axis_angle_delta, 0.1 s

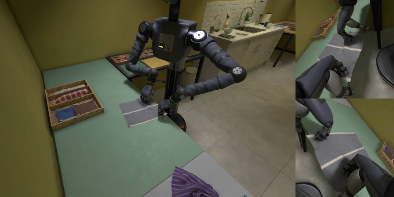R 342 25 14, -13 -1 -99, 99 10 -13, 65, tips 10 -27 116, 21 52 124, 4 54 124, -13 57 122, -28 77 110. L 377 196 15, -6 3 -100, -46 89 6, 36, tips 14 -3 124, 21 -55 125, 4 -54 125, -12 -56 122, -28 -76 109. Base. Camera 1058 568 732, -63 -48 -61, -62 78 2

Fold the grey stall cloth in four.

right position: 0.1 0.0 0.0; rotation: -0.86 0.46 -0.20 0.2; gripper: 6.8; thumb: 0.0 -0.1 -0.1; index: 0.0 0.4 0.1; middle: 0.0 0.3 0.1; ring: 0.0 0.0 0.0; little: 0.0 0.1 0.0
left position: -0.1 0.1 0.0; rotation: 0.54 0.84 0.09 0.2; gripper: 3.7; thumb: 0.0 0.0 0.0; index: 0.0 -0.1 0.0; middle: 0.0 -0.1 0.0; ring: 0.0 0.0 0.0; little: 0.0 0.0 0.0
base: 0.0 0.0 0.0
